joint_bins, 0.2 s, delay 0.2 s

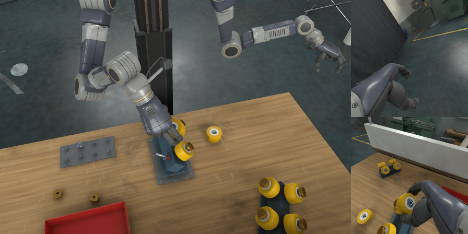R joints 24 42 -40 101 39 -92 40, 515 -63 217, -14 43 -89, 99 7 -12, 52, tips 15 12 124, 24 79 125, 6 79 125, -10 43 56, -22 42 51. L joints 92 23 -18 85 24 -58 -15, 266 698 81, 19 16 -97, -49 -84 -23, 62, tips 15 -8 124, 24 -85 125, 6 -85 125, -10 -40 67, -21 -39 59. Torso joints 665. Base. Camera 1009 -188 870, -63 16 -76, 26 97 0

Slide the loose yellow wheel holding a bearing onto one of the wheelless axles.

138 118 137 128 127 128 134 99 128 128 128 128 128 128 128 128 128 128 128 128 128 128 128 128 128 128 128 128 128 128 165 128 128 128 128 128 128 128 128 128 128 128 128 128 128 128 128 128 128 128
